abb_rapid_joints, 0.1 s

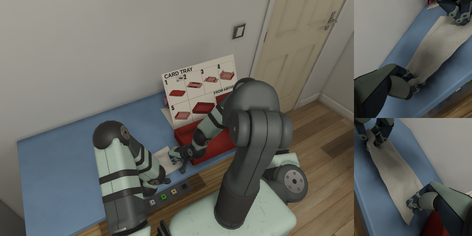R joints 118 16 37 123 26 35 -21, 454 -70 16, 3 1 -100, 93 37 3, 0, tips 10 41 104, 15 42 105, 4 40 105, -11 38 102. L joints 122 -5 34 131 52 37 41, 418 108 13, 5 1 -100, -99 -11 -5, 1, tips 14 -36 102, 17 -49 104, 3 -49 104, -10 -46 102. Torso joints 764. Base. Camera -85 207 911, 62 -33 -71, -47 -88 0
T_ROB_R: MoveAbsJ [118.0,16.0,36.7,123.0,26.3,35.1,-20.9], vmax, fine, tool0;
T_ROB_R: g_MoveTo 0.0;
T_ROB_R: Set_thumb [10.0,40.9,104.0];
T_ROB_R: Set_index [14.8,42.5,105.4];
T_ROB_R: Set_middle [4.1,40.3,105.0];
T_ROB_R: Set_ring [-10.6,38.0,102.3];
T_ROB_L: MoveAbsJ [122.1,-4.7,34.2,131.0,51.5,36.7,41.4], vmax, fine, tool0;
T_ROB_L: g_MoveTo 0.9;
T_ROB_L: Set_thumb [14.1,-35.6,102.0];
T_ROB_L: Set_index [17.1,-48.7,103.9];
T_ROB_L: Set_middle [3.5,-49.4,103.6];
T_ROB_L: Set_ring [-10.3,-45.9,102.4];
Set_torso [763.6];
Set_base [0.0,0.0,0.0];

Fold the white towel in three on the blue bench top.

T_ROB_R: MoveAbsJ [120.3,16.3,37.4,124.4,27.5,33.9,-19.4], vmax, fine, tool0;
T_ROB_R: Set_thumb [12.6,42.4,103.0];
T_ROB_R: Set_index [17.1,38.9,103.9];
T_ROB_R: Set_middle [4.1,41.3,104.5];
T_ROB_R: Set_ring [-10.5,42.0,102.3];
T_ROB_L: MoveAbsJ [121.6,-4.6,34.0,130.8,51.2,36.7,41.1], vmax, fine, tool0;
T_ROB_L: g_MoveTo 0.1;
T_ROB_L: Set_thumb [14.2,-47.5,96.9];
T_ROB_L: Set_index [17.0,-41.6,101.5];
T_ROB_L: Set_middle [3.7,-46.1,102.6];
T_ROB_L: Set_ring [-10.3,-45.7,102.4];
